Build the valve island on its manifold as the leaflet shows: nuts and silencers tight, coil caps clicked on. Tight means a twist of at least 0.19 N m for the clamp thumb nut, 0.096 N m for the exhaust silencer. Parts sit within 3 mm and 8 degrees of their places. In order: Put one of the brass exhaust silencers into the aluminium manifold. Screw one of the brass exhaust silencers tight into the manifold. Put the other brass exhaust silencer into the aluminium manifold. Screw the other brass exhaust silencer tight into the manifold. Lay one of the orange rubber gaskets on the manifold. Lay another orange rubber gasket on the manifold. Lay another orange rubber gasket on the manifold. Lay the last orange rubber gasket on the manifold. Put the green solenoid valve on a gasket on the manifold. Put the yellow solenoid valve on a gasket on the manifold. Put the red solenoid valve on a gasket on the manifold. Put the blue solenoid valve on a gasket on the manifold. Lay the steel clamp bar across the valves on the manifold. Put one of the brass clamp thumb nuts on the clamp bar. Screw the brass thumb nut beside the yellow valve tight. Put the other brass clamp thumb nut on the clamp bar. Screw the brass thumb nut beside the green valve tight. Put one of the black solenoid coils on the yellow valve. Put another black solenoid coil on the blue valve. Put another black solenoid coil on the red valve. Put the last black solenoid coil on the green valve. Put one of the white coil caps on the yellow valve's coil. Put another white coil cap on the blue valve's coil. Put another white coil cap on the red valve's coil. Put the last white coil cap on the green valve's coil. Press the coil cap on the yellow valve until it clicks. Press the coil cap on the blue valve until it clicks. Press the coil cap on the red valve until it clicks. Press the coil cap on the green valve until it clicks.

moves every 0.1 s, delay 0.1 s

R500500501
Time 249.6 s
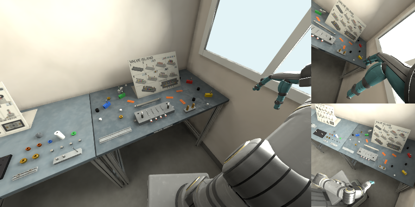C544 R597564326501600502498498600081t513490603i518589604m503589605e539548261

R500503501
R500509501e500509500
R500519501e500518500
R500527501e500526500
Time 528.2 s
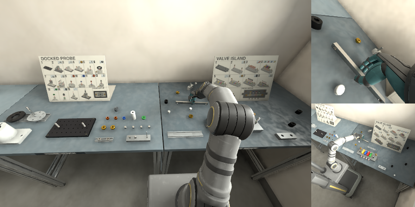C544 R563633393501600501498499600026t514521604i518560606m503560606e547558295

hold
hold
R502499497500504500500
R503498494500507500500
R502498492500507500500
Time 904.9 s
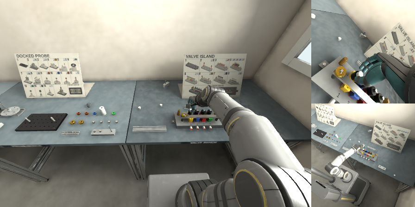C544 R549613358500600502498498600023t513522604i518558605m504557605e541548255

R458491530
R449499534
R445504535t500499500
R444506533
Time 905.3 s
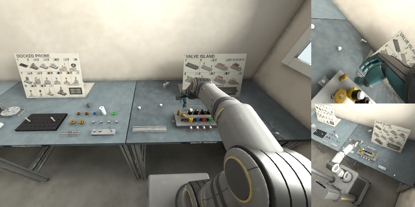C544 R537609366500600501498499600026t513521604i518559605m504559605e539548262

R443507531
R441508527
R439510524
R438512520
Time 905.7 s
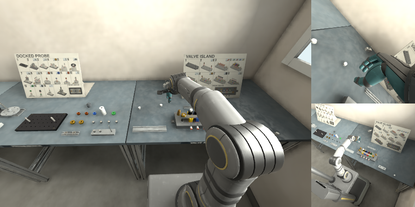C544 R515612378501600501498499600027t513520604i518559605m504559605e534550277

R439514516
R440517511
R440519506
R443519502
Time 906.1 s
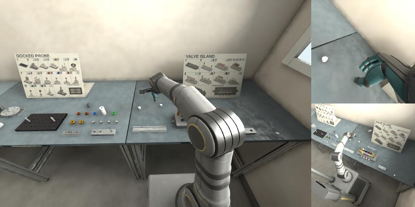C544 R497616383500600501498499600027t513520604i518559605m504559605e529553285

R447518499
R457515496
R468513494
R482508495
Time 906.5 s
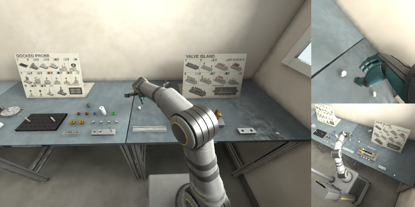C544 R479622383501600501498499600027t513520604i518559605m504559605e522557290

R492504497500501500500
hold
hold
hold
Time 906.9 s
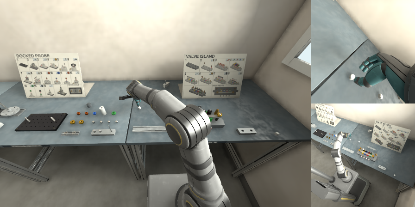C544 R474624382501600502499498600027t513520604i518559605m504559605e519558291

hold
hold
hold
hold
R501499500
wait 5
R501509500
R501518500
R501525500
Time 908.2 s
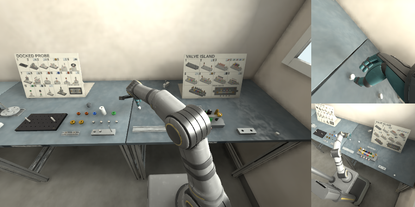C544 R474625382501600502499498600027t513520604i518559605m504559605e519559291

R501524500
R501519500
R500513500
hold
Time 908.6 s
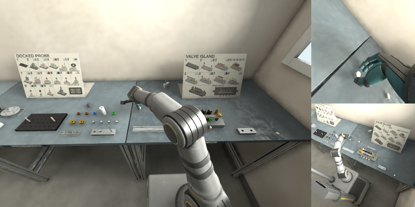C544 R474632382501600502499498600027t513520604i518559605m504559605e518560292

hold
hold
Rt500502500i500497500m500498500
Rt500505500i500495500m500496500
Rm500496500
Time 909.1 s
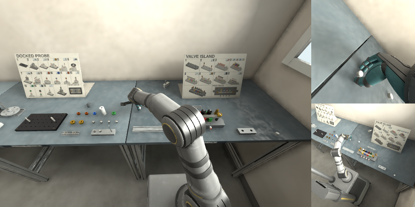C544 R474634382501600502499498600026t513520604i518559605m504559605e517560293

Rt500504500i500495500m500495500
Rt500504500i500495500m500495500
Ri500495500
Rt500504500i500495500m500495500
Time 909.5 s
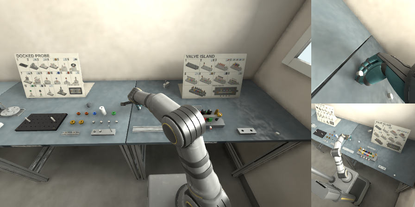C544 R474634382501600502499498600014t513526604i518552605m504552605e517560293

Rt500502500m500495500
Rt500499500i499500500m500495500
Rt500503499i499497499m500500499
Rt500508498i499495498m500500499
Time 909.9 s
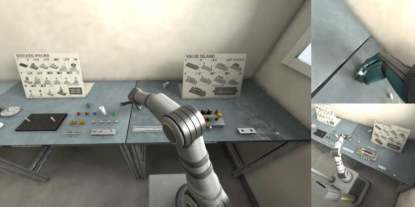C544 R474634382501600502499498600011t513526605i518550606m504549606e517560293

Rt500507498m500501499
Ri500496499
Rm500499500
Rm500498499
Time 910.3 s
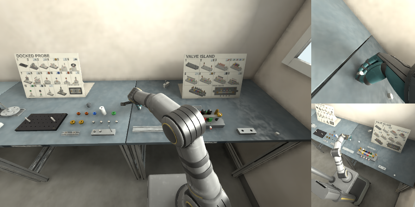C544 R474634382501600502499498600010t512527604i517549605m504550605e517560293

R502497500t501504499
R503493500
R508489499
R514485497
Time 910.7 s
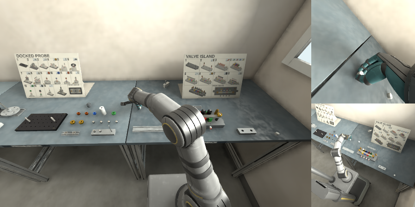C544 R474633382501600502499498600010t513527604i518549606m503550605e518560293

R524479494
R536471491
R548466488
R557467485
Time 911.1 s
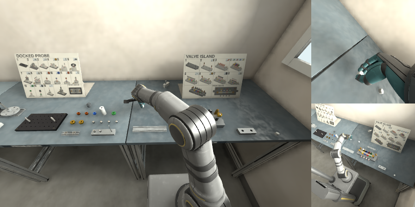C544 R481627380501600502499498600010t513527604i518549606m503550605e522556288

R562471483
R565478482t500505499
R567482481t500506499i500496499
R568484481m500498499
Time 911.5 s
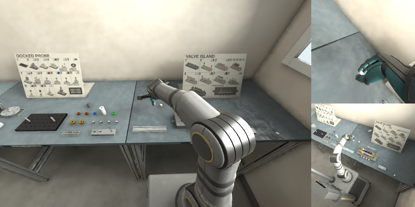C544 R500617375500600502499498600010t513527604i518549605m503550605e532550277

R568483481
R568483480
R569483480
R570484480
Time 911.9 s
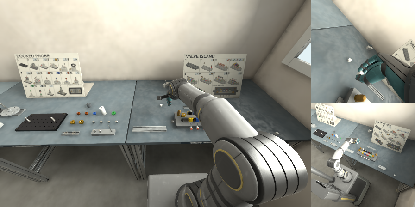C544 R523612368500600502499498600009t513528605i518548606m503550605e538548265

R569488481
R565494483
R555499486
R544502489
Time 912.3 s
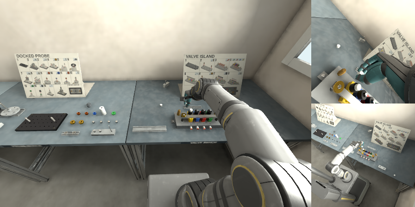C544 R545607361500600502499498600009t513528604i518548606m503550605e541548257

R530503493
R516502496500500500500
Rt500504499i499498499m500498500
hold
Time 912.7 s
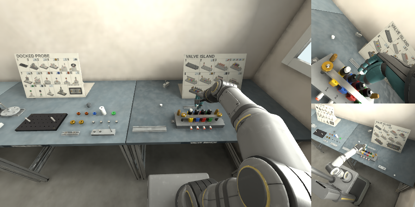C544 R557608358500600502499498600009t513528604i518548606m503550605e542548255

hold
Ri500497499
hold
R500500501
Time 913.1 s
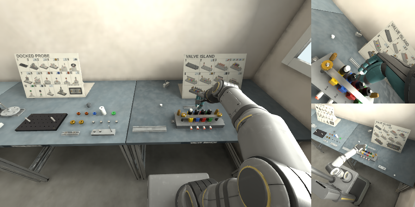C544 R557608357500600502499498600009t513528605i517549605m503550605e542548255

hold
hold
R500500501
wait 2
R500503500
R500506500
R500508500
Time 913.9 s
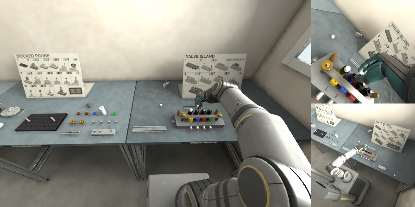C544 R557608357500600502499498600009t513528604i518548605m503550605e542548255

R500507500
R500506500
R500506500
R500505501
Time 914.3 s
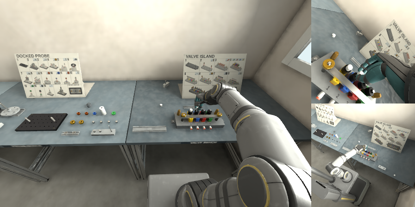C544 R557611357500600502499498600009t513528604i518548605m503550605e542548256

R501505501
hold
hold
hold
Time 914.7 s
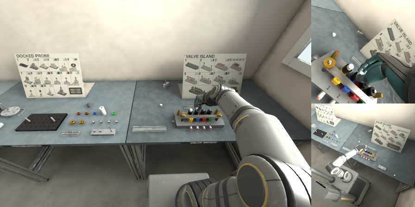C544 R557612357500600502499498600009t513528604i518548605m503550605e542548256

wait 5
R500500501
R500501501
R500502501
R500503501
hold
hold
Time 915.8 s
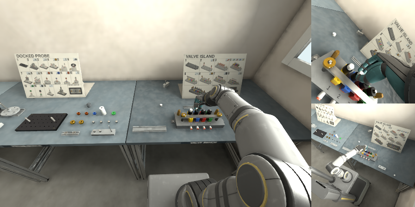C544 R557613358500600502499498600009t513528604i518548605m503550605e542548256

hold
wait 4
Rt500502499i500499499
Rt500501500i500500501m500499500
Rt500499500i500501500m500501500
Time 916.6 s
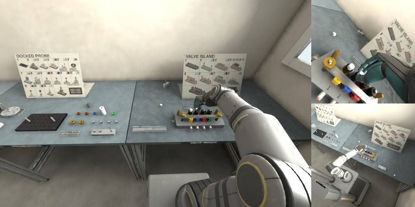C544 R557613358500600502499498600009t513527604i518548605m503550605e542548256

Rt500498500i500502500m500502500
R501501500t500498500i500502499m500503500
Rt500497500i500503500m500504500
Rt500496500i500507500m500505500
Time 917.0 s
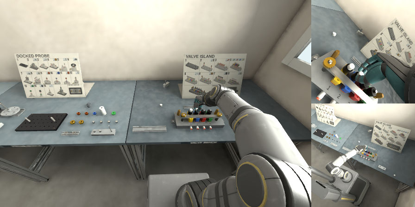C544 R557613358500600502499498600014t512525605i518550605m503553606e542548256

R500500501
hold
hold
hold
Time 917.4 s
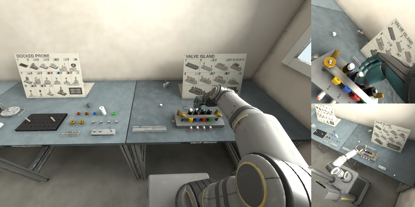C544 R557613358500600502499498600023t512522605i518557605m503557606e542548256

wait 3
R495490504t500498500i500502500m500502500
R487482509
R472480519
R459486526
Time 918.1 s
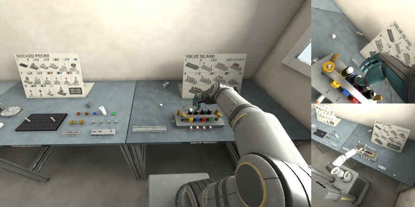C544 R555610359500600502499498600025t512521605i518558605m503558606e542548257

R451497531
R448507533
R448513533
R448516533
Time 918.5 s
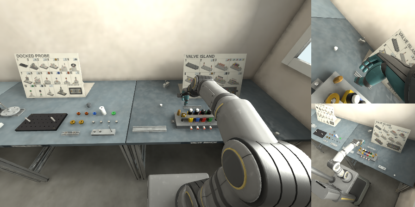C544 R539609369500600501499499600026t512520605i518559605m503559606e540548264

R449518532
R450520530
R453523529
R458524527
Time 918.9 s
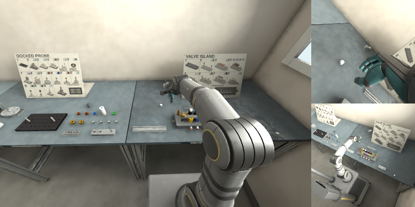C544 R522615380500600501499499600026t512520605i518559605m503559606e536550276

R466521523
R475517517
R486510510
R494505504
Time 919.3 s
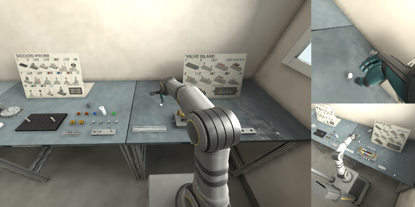C544 R510622388500600502499498600026t512520605i518559605m503559606e530554287

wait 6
R501499500
hold
hold
hold
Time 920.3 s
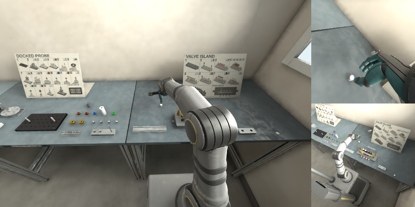C544 R510623388500600502499498600026t512520605i518559605m503559606e530554287

hold
R501500500
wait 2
R502509499
R502518498
R502522499
R501520500
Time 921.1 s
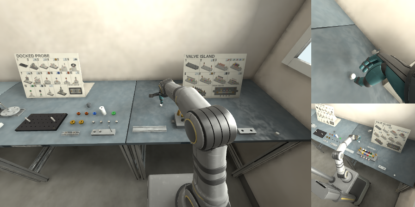C544 R510626387500600502499498600026t512520605i518559605m503559606e529554287

R501516500
R500515500
R500512500
R500510500
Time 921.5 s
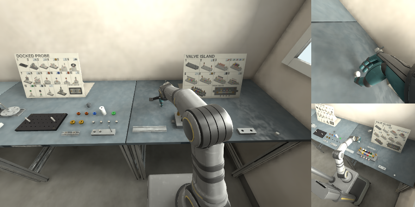C544 R510632387500600502499498600026t512520605i518559605m503559606e529555289

hold
hold
hold
Rt501504500i500497500m500497500
Rt501506500i500495500m500494500
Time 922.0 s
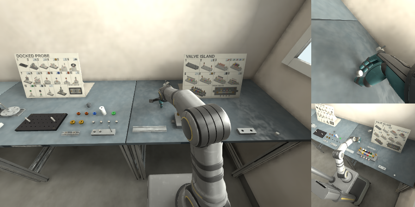C544 R510634387500600502499498600025t512521605i518558605m503558606e528555290

Ri500495500
Rt500505500i500495500m500494500
Rt500504500i500495500m500494500
Rt500504500i500495500m500494500
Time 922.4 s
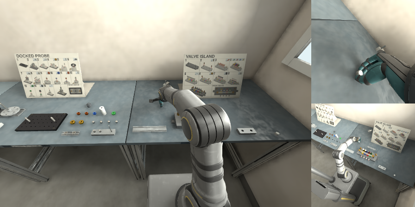C544 R510634387500600502499498600014t513526605i518553605m503552606e528555290

Ri500498500m500494500
Rt500500499i500500499
Rt500505499i499496499m501498499
Rt501509497i499494498m501499498
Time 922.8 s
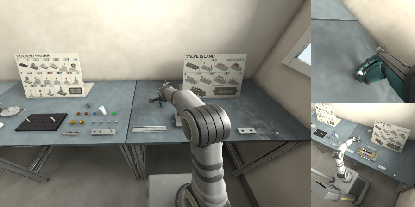C544 R510634387500600502499498600011t513526605i518551605m503547606e528555290

Rt500507498i500496499
hold
hold
Rt500505499
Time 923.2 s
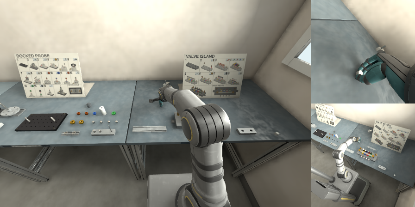C544 R510634387500600502499498600010t513528604i518551605m504548605e528555290

hold
hold
R502496500
R503492499
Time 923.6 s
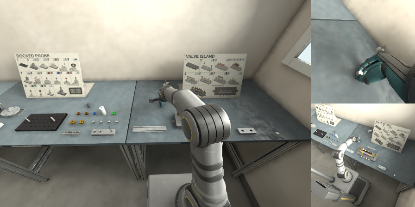C544 R510634387500600502499498600010t513527605i518551605m504548605e528555290

R507487497
R512484494
R522479489
R532474484
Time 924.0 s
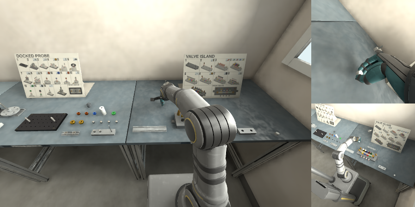C544 R513630386500600502499498600010t513527605i518551605m504548605e530554288

R542469479
R549466476
R552467474t501506498i499496499
R553470473t501507498
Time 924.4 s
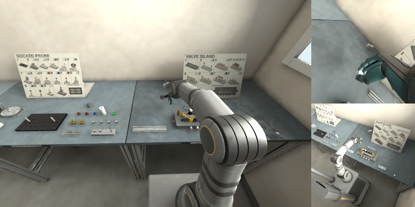C544 R528618378500600502499498600010t513528605i518551605m504548605e537549275

R554472473i499495499
R554474472t501507498
R555477472
R556482472
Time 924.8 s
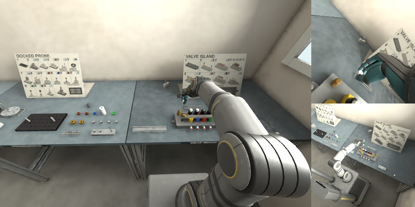C544 R544610370500600502499498600009t513528604i518551606m504549605e539548267

R554490473
R550497475
R541502480
R530503486
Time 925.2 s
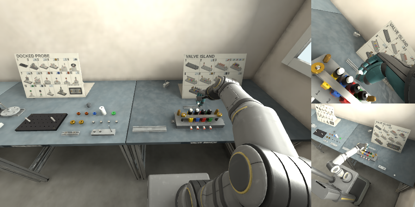C544 R561607360500600502499498600009t513528604i518551606m504549605e541548260

R518503492
hold
hold
hold
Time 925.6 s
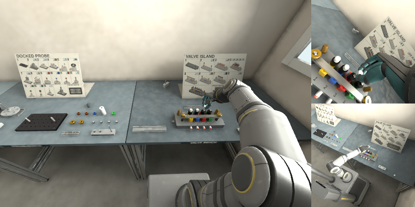C544 R567608357500600502499498600009t513528604i518551606m504549605e541548259

hold
hold
hold
R500500501
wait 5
R500503501
R501506502
R501508501
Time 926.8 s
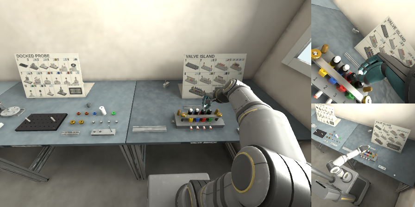C544 R567608358500600502499498600009t513528604i518551606m504549605e541548259

R501508501
R500507501
R499507501
R499506501
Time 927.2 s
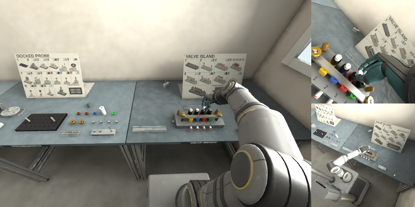C544 R567611358500600502499498600009t513528604i518551606m504549605e541548260

R500505501
hold
hold
hold
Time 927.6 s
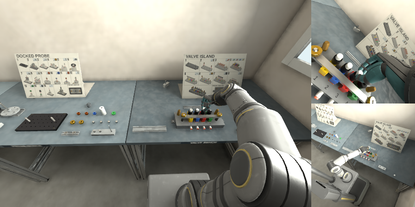C544 R567612358500600502499498600009t513528604i518551606m504548605e541548260

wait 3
R500501500
hold
R500502500
hold
R500503500
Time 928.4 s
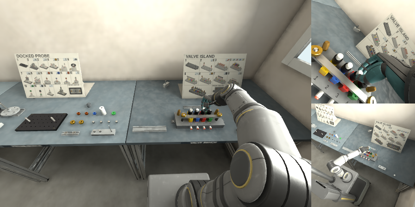C544 R567613358500600502499498600009t513528604i518551606m504548605e541548260

hold
hold
hold
hold
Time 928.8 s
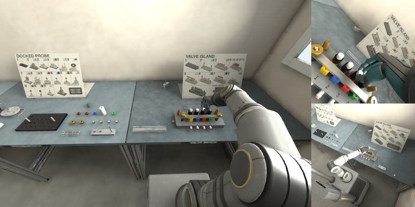C544 R567613358500600502499498600009t513528604i518551606m504548605e541548260

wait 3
Rt500503499i500497499m500499500
Rt500501500i500499500m500499500
Rt500499500i500501500m500501500
Rt500499500i500502500m500502500
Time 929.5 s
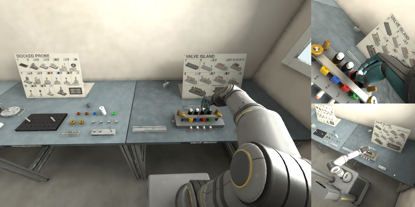C544 R567613358500600502499498600010t513527605i518551606m504549606e541548260

Rt500498500i500503500m500503500
Rt500497500i500503500m500504500
Rt500495500i500505500m500507500
Rt500496500
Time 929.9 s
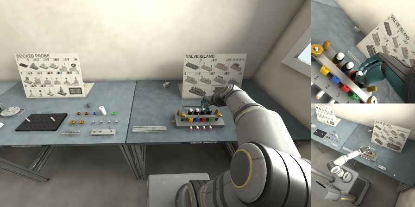C544 R567613358500600502499498600016t513525605i518554606m504552605e541548260

hold
hold
Ri500500499
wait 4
R510491503500502500500t500498500i500501501m500502500
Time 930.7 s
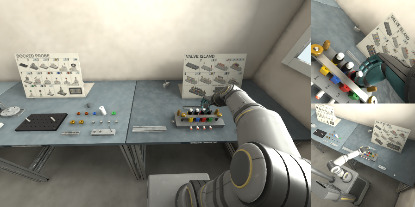C544 R567613358500600502499498600024t513521605i518557605m504557605e541548260

R522482506500505500500
R539483511500509500500i500501500
R553491514500512500500
R563499515500514500500
